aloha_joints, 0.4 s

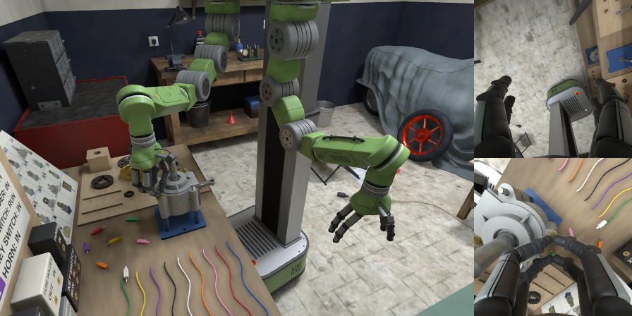R joints -39 56 4 44 133 131 137, 555 186 165, 0 1 -100, 83 56 0, 0, tips 18 -8 145, 18 7 145, -18 6 146, -18 -7 145. L joints 85 -16 49 79 59 -146 122, 114 573 70, 0 0 -100, 85 -53 0, 126, tips 18 74 147, 18 -74 147, -18 -74 147, -18 74 147. Torso joints 718. Base. Camera 693 832 645, -47 -71 -52, -83 55 -1
[1.485, -0.272, 0.854, 1.372, 1.023, -2.544, 2.124, 1.00, 0.018, 0.074, 0.147, 0.018, -0.074, 0.147, -0.018, -0.074, 0.147, -0.018, 0.074, 0.147, -0.677, 0.970, 0.077, 0.775, 2.316, 2.287, 2.399, 0.00, 0.018, -0.008, 0.145, 0.018, 0.007, 0.145, -0.018, 0.006, 0.146, -0.018, -0.007, 0.145, 0.718, 0.000, 0.000, 0.000]

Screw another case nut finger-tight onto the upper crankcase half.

[1.484, -0.271, 0.854, 1.371, 1.022, -2.544, 2.124, 1.00, 0.018, 0.074, 0.147, 0.018, -0.074, 0.147, -0.018, -0.074, 0.147, -0.018, 0.074, 0.147, -0.677, 0.978, 0.067, 0.766, 2.317, 2.281, 2.432, 0.00, 0.019, -0.007, 0.145, 0.018, 0.003, 0.144, -0.018, 0.004, 0.145, -0.018, -0.005, 0.144, 0.718, 0.000, 0.000, 0.000]
